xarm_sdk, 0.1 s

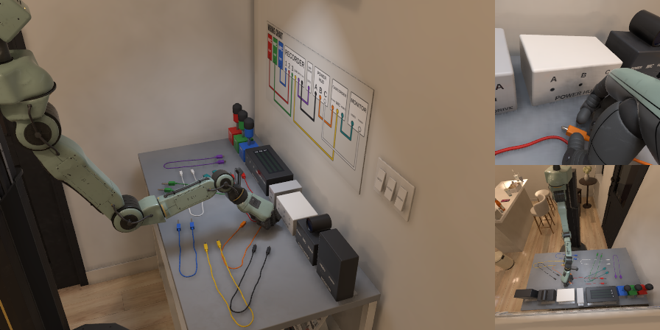R 723 226 805, 15 31 -94, 89 -46 0, 7, tips 22 38 128, 24 75 131, 8 52 89, -13 49 80. Base. Camera 612 -1149 1894, 3 85 -52, 100 -4 -1
arm.set_servo_cartesian([723.5, 226.1, 804.8, -179.8, -20.1, 62.8])
arm.set_gripper_position(50)
arm.move_thumb(22.5, 37.9, 127.9)
arm.move_index(23.8, 75.1, 130.5)
arm.move_middle(7.6, 52.3, 89.2)
arm.move_ring(-13.4, 48.6, 79.5)
base.move(0.0, 0.0, 0.0)

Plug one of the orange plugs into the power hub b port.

arm.set_servo_cartesian([723.0, 226.7, 801.9, -179.8, -20.0, 62.7])
arm.set_gripper_position(62)
arm.move_thumb(22.4, 36.7, 128.2)
arm.move_index(23.6, 75.9, 130.9)
arm.move_middle(7.4, 52.4, 89.6)
arm.move_ring(-13.4, 48.8, 80.0)
base.move(0.1, 0.0, 0.0)
